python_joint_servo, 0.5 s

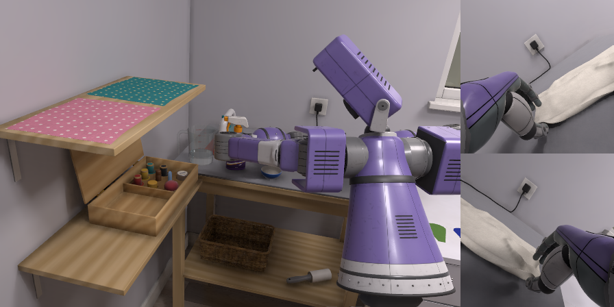R joints 118 48 -107 138 15 -102 110, 498 -164 40, 41 -14 -90, 86 -28 43, 34, tips 15 22 124, 21 71 125, 4 71 125, -12 72 121. L joints 106 48 -89 120 16 -56 75, 581 73 38, 41 -13 -90, -86 28 -43, 34, tips 15 -22 124, 21 -71 125, 4 -71 125, -12 -71 122. Torso joints 356. Base. Camera -860 556 676, 91 -12 -40, -11 -99 6
right.servo_j([2.063, 0.833, -1.874, 2.412, 0.265, -1.786, 1.916])
right.gripper.move(0.034)
right.move_thumb(0.015, 0.022, 0.124)
right.move_index(0.021, 0.071, 0.125)
right.move_middle(0.004, 0.071, 0.125)
right.move_ring(-0.012, 0.072, 0.121)
left.servo_j([1.855, 0.843, -1.559, 2.090, 0.287, -0.979, 1.316])
left.gripper.move(0.034)
left.move_thumb(0.015, -0.022, 0.124)
left.move_index(0.021, -0.071, 0.125)
left.move_middle(0.004, -0.071, 0.125)
left.move_ring(-0.012, -0.071, 0.122)
torso.move(0.356)
base.move(0.000, 0.000, 0.000)

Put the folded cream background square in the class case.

right.servo_j([2.197, 0.954, -1.712, 2.326, 0.673, -1.495, 1.619])
right.gripper.move(0.035)
right.move_thumb(0.015, 0.021, 0.125)
right.move_index(0.021, 0.072, 0.125)
right.move_middle(0.004, 0.072, 0.125)
left.servo_j([2.052, 0.800, -1.584, 2.009, 0.713, -0.979, 1.088])
left.move_index(0.021, -0.072, 0.126)
left.move_middle(0.004, -0.072, 0.125)
left.move_ring(-0.013, -0.071, 0.122)
